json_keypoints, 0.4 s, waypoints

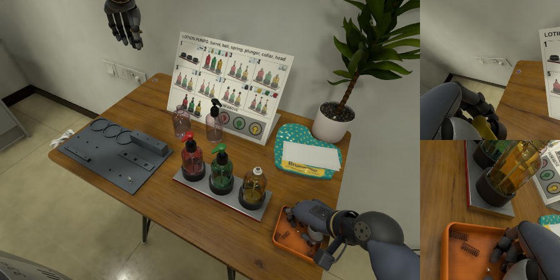R 502 -212 -1, 0 0 -100, 43 90 0, 8, tips 17 29 106, 18 62 107, 7 43 74, -10 40 65, -22 39 59. L 590 362 332, 0 0 -100, -56 -83 0, 21, tips 16 -28 124, 22 -64 125, 4 -62 125, -13 -59 122, -28 -60 109. Base. Camera 174 -165 604, 57 39 -72, 56 -83 -1
{"right": {"points": [501.3, -211.9, 119.4, 495.4, -224.3, -0.7, 507.8, -198.7, -0.6], "thumb": [17.1, 29.2, 106.1], "index": [18.1, 62.1, 107.2], "middle": [6.6, 43.2, 73.5], "ring": [-9.9, 40.0, 65.4], "little": [-21.6, 39.2, 58.9]}, "left": {"points": [590.4, 362.3, 452.0, 579.0, 345.3, 332.1, 601.7, 379.2, 332.0], "thumb": [16.2, -27.6, 124.4], "index": [21.9, -64.4, 125.3], "middle": [4.3, -62.4, 125.0], "ring": [-12.9, -58.7, 121.6], "little": [-27.5, -59.9, 109.0]}, "base": [0.0, 0.0, 0.000]}

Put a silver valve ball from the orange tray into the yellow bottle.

{"right": {"points": [500.7, -212.0, 118.5, 495.7, -222.1, -1.5, 505.7, -201.5, -1.5], "thumb": [18.1, 33.5, 105.2], "index": [18.9, 58.0, 106.3], "middle": [6.6, 43.2, 70.5], "ring": [-9.9, 40.0, 62.4], "little": [-20.0, 39.0, 55.8]}, "left": {"points": [590.7, 362.1, 451.9, 583.4, 351.4, 331.9, 597.7, 372.8, 331.9], "thumb": [18.2, -55.6, 114.4], "index": [19.8, -44.7, 118.2], "middle": [5.3, -55.4, 122.0], "ring": [-12.9, -59.4, 121.6]}, "base": [-0.1, 0.0, 0.000]}
